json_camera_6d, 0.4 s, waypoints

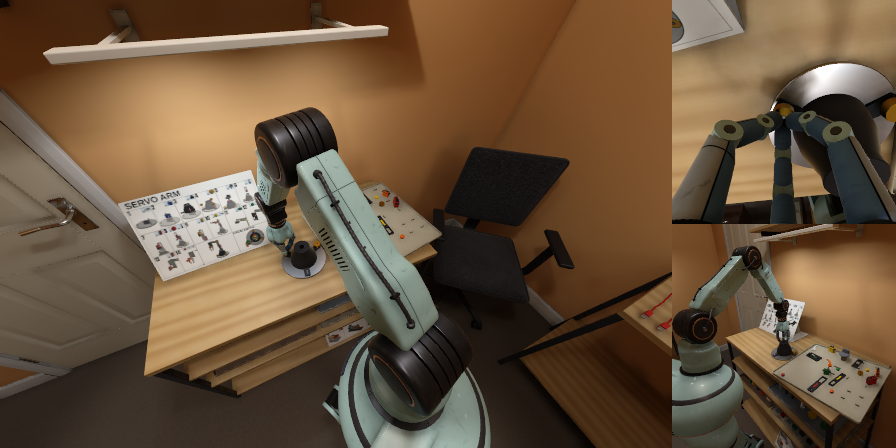R -196 95 859, 0 67 75, 96 21 -19, 5, tips 0 -11 147, 8 6 147, -10 4 147. Base. Head -48 48. Camera 1553, 0 -67 -74
{"arm": {"position": [-0.196, 0.095, 0.859], "rotation": [0.285, -0.715, 0.638, 0.958, 0.213, -0.190], "gripper": 0.005, "thumb": [0.000, -0.011, 0.147], "index": [0.008, 0.006, 0.147], "middle": [-0.010, 0.004, 0.147]}, "base": [0.000, 0.000, 0.000], "head": [-0.839, 0.839]}

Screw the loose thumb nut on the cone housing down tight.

{"arm": {"position": [-0.196, 0.099, 0.864], "rotation": [-0.159, -0.737, 0.657, 0.987, -0.118, 0.106], "gripper": 0.004, "thumb": [0.000, -0.010, 0.147], "index": [0.008, 0.005, 0.147], "middle": [-0.009, 0.005, 0.147]}, "base": [0.000, 0.000, 0.000], "head": [-0.839, 0.839]}
